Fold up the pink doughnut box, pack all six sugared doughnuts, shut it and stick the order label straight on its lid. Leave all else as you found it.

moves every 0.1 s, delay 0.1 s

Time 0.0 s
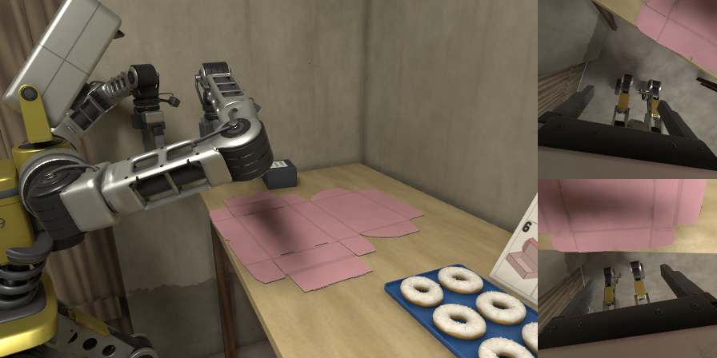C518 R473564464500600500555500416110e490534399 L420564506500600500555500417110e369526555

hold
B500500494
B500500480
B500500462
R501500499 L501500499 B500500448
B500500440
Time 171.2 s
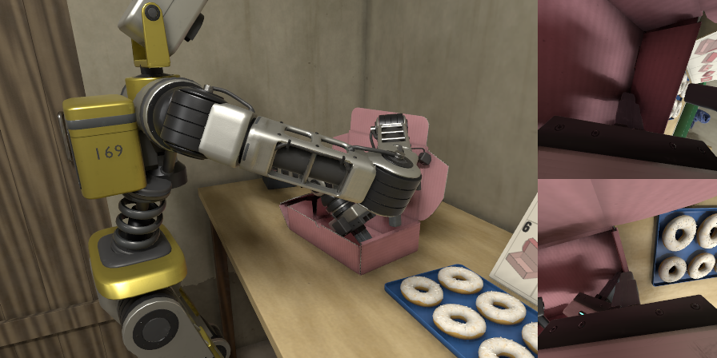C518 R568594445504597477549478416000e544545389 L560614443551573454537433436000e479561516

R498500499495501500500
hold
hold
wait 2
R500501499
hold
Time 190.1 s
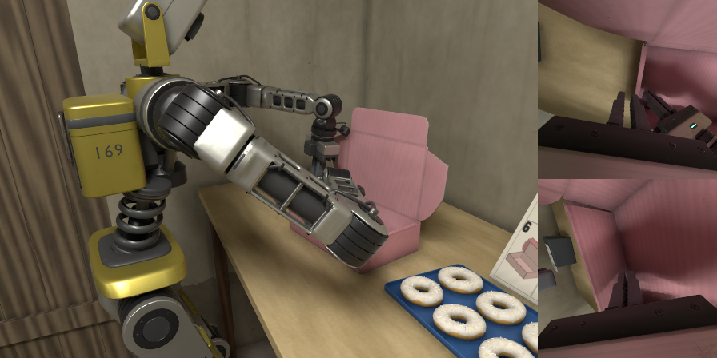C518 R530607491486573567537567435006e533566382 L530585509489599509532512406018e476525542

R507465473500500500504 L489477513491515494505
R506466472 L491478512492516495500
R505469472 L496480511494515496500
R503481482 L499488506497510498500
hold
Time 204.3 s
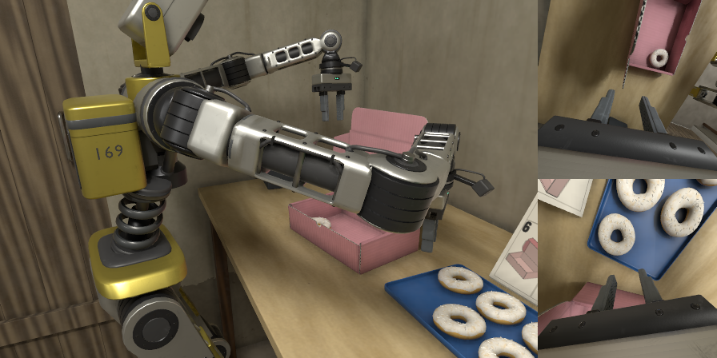C518 R582596419499600500452500413039e539541361 L547548528501599485414493450044e477511540

R531515472500496499500
R519517482499497499500
R507519493
R501518500
R500515500
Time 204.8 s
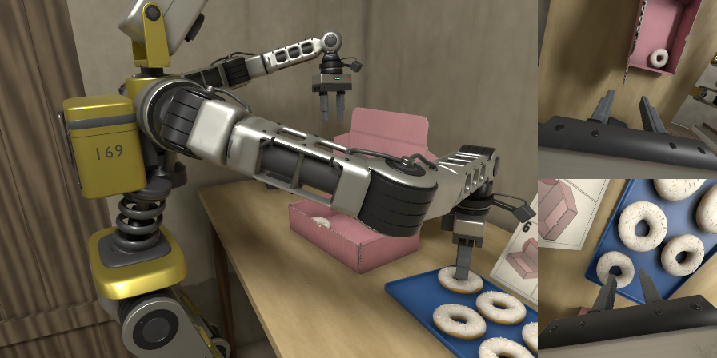C518 R591605411500600500456500410039e538543362 L547548528501599485414493450044e477511540

R499509500
hold
hold
hold
R499505501
R499511502
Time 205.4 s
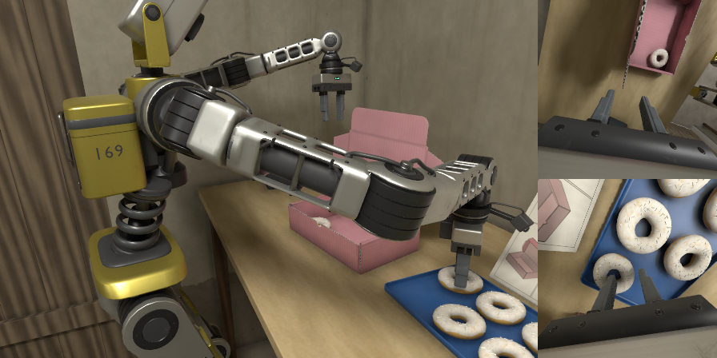C518 R590608411500600500456500410039e538544362 L547548528501599485414493450044e477511540

R499513502
R499510500
R500507499
R501505500
hold
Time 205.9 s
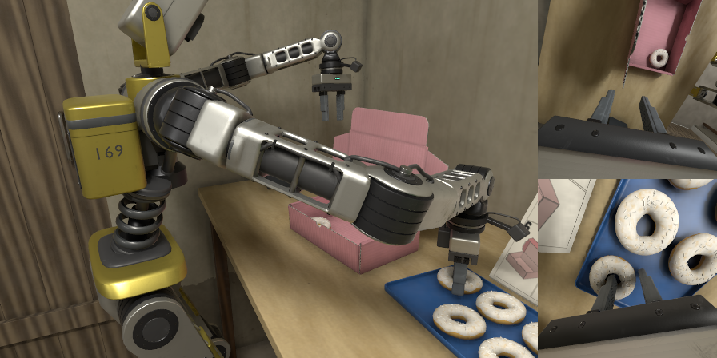C518 R590613411500600500456500410039e538546363 L547548528501599485414493450044e477511540

R500501500
hold
hold
R500500500500500500497
R500500500500500500496
hold
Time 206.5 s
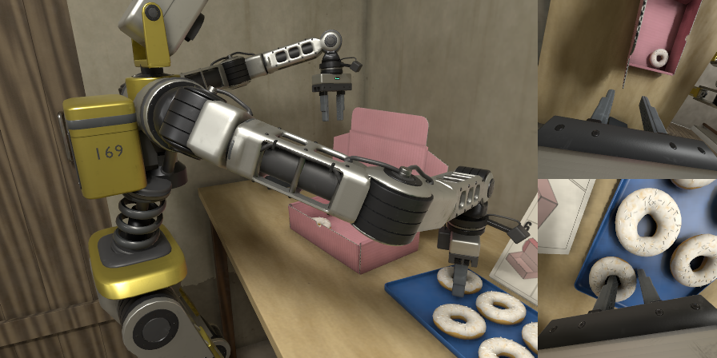C518 R590614411500600500456500410035e538546363 L547548528501599485414493450044e477511540

R500500500500500500497
hold
R500500500500500500497
hold
R500500500500500500497
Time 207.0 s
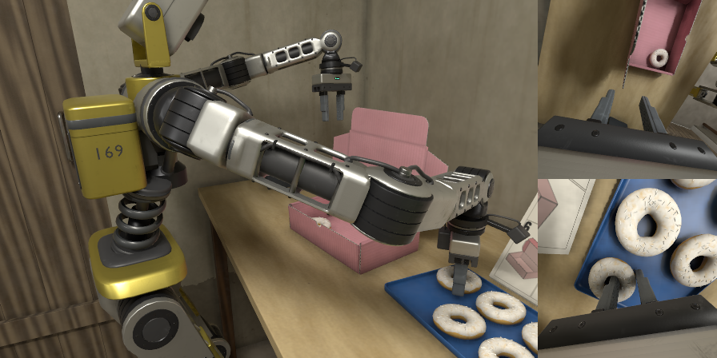C518 R590614411500600500456500410029e538546363 L547548528501599485414493450044e477511540

hold
hold
R500500500500500500496
R500500500500500500509
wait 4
R500493500
R499484501
R495472505
R488465510
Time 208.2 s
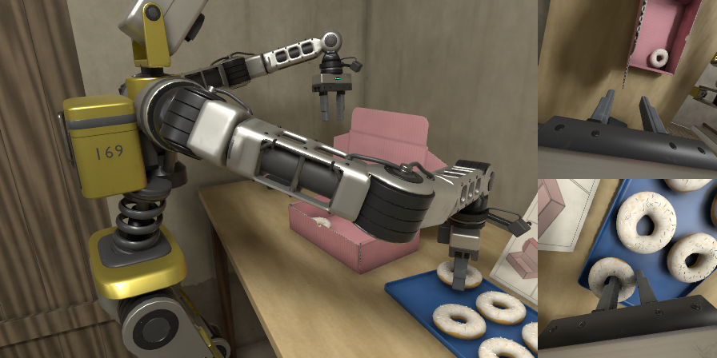C518 R589607412500600500456500410029e538543362 L547548528501599485414493450044e477511540

R479467519500499500500
R472474526500498501500
R469478529500498501500
R470480530500498501500
R472484533500498500500
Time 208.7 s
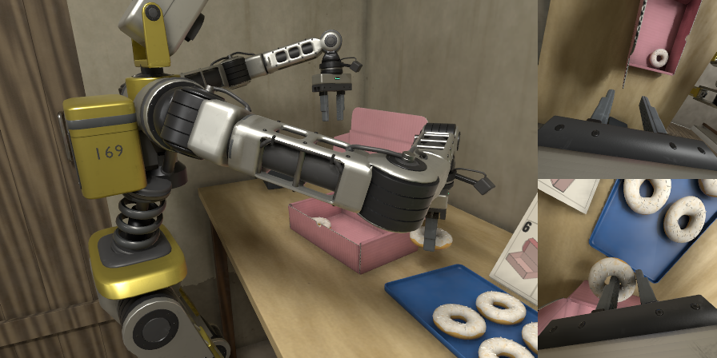C518 R576593426500600500458500409029e540541363 L547548528501599485414493450044e477511540

R475489537500498500500
R478495540500498500500
R480499542
R480501543501498500500
R479501543
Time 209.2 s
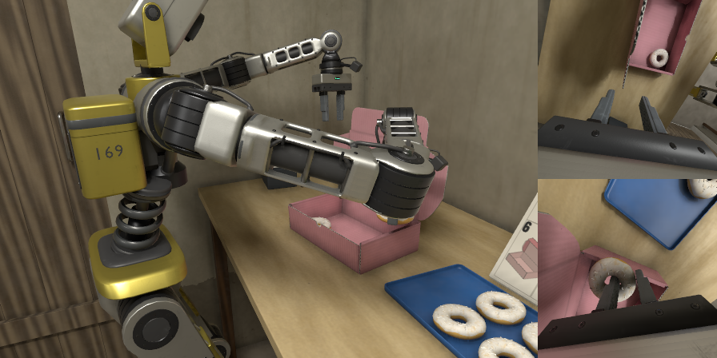C518 R565590447500600500461500408029e544543379 L547548528501599485414493450044e477511540

R479502542500499500500
R479502542500499500500
R480502543501498500500
R480502543
R479501542500499500500
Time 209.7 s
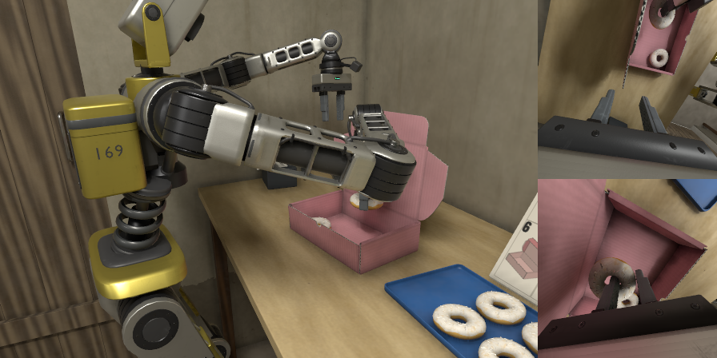C518 R555591471500600500463500407029e544544400 L547548528501599485414493450044e477511540

R478500542500499500500
R478499543500498500500
R480502540
R488514525
R496528508
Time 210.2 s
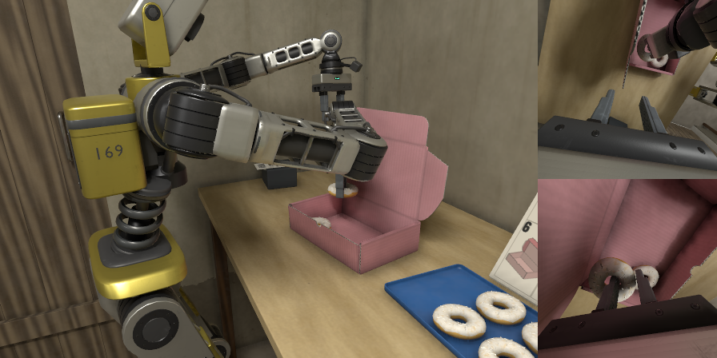C518 R545593491500600499465499406029e540544420 L547548528501599485414493450044e477511540

R500536499501500500500
R500537498e493519497
R500532499e493517498
R500524499
R501516499
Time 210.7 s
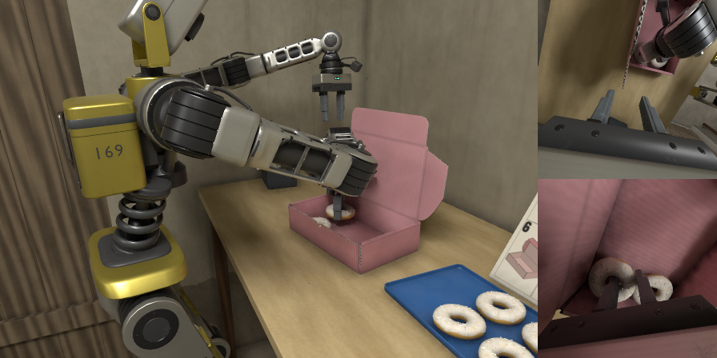C518 R545611491500600500465500406029e536552419 L547548528501599485414493450044e477511540

R501510500
hold
R500501500
hold
hold
R500500500500500500515
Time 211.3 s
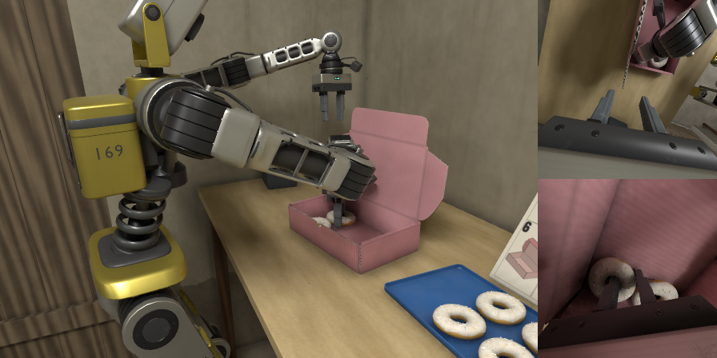C518 R546613491500600500465500406029e536553419 L547548528501599485414493450044e477511540

R500500500500500500509
hold
hold
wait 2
R500492500
R500483501
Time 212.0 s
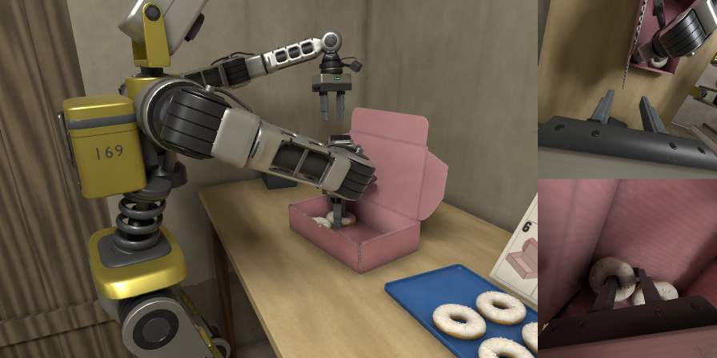C518 R545612491500600500465500406038e536553419 L547548528501599485414493450044e477511540

R501468501
R502458498
R508464486
R514479472500501500500
R518490461
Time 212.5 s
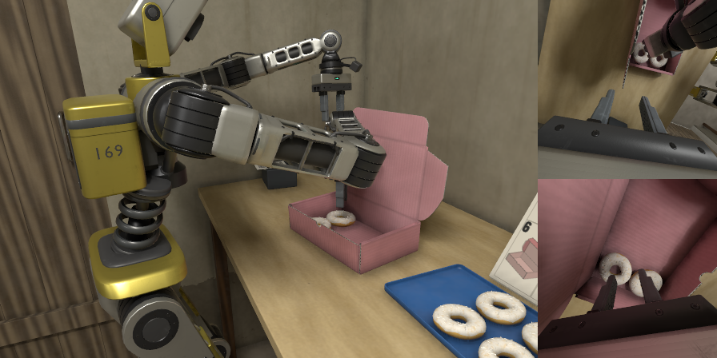C518 R548596485500600500465500406038e541546413 L547548528501599485414493450044e477511540

R520493456500502500500
R519495453
R519497452499502501500e505501456
R518498453
R518499453499502500500 L500500500
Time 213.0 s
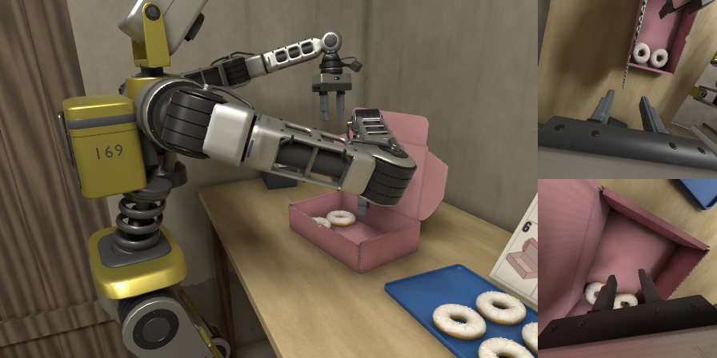C518 R558593460500600500462500407038e544545389 L547548528501599485414493450044e477511540

R518499453
R517499453500502500500
R518498455
R519498455
R519500454499502500500
